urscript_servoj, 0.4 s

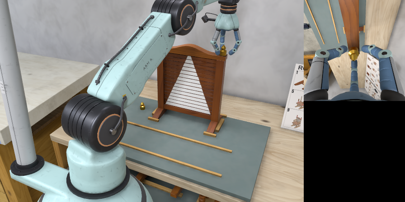R joints 14 48 35 2 91 22, 636 -149 385, 0 1 -100, 82 -57 0, 42, tips 0 -29 146, 25 15 147, -25 14 147. Torso joints 302. Base. Camera -459 -393 787, 77 40 -50, 45 -89 -3
servoj([0.2359, 0.8386, 0.6100, 0.0288, 1.5943, 0.3755])
rq_move(180)
set_thumb([0.000, -0.029, 0.146])
set_index([0.025, 0.015, 0.147])
set_middle([-0.025, 0.014, 0.147])
set_torso([0.302])
set_base([0.000, 0.000, 0.0000])

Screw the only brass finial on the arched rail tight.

servoj([0.2331, 0.8406, 0.6057, 0.0252, 1.5979, -0.5014])
set_thumb([0.000, -0.028, 0.146])
set_index([0.025, 0.015, 0.146])
